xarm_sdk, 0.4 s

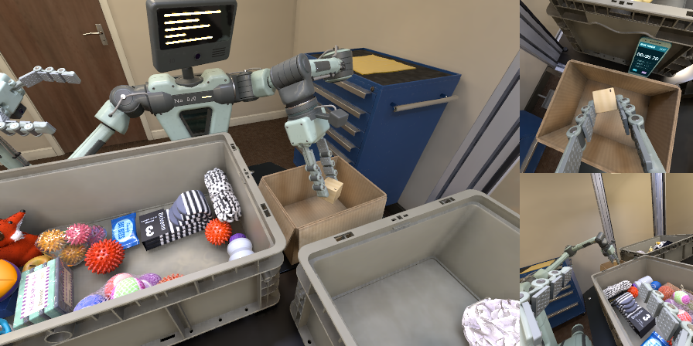R 416 -261 321, 35 93 -7, 84 -34 -43, 116. L 642 218 148, 39 24 -89, 52 -85 0, 37. Camera 963 -54 490, -74 26 -62, 34 94 -1
right.set_servo_cartesian([415.7, -261.5, 320.5, -99.2, -64.3, -12.1])
right.set_gripper_position(850)
left.set_servo_cartesian([642.1, 217.7, 148.3, -179.8, -27.5, 31.5])
left.set_gripper_position(269)

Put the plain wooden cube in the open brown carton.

right.set_servo_cartesian([415.7, -261.5, 320.6, -99.3, -64.3, -12.1])
left.set_servo_cartesian([652.3, 260.5, 70.1, -179.9, -27.4, 35.2])
left.set_gripper_position(202)
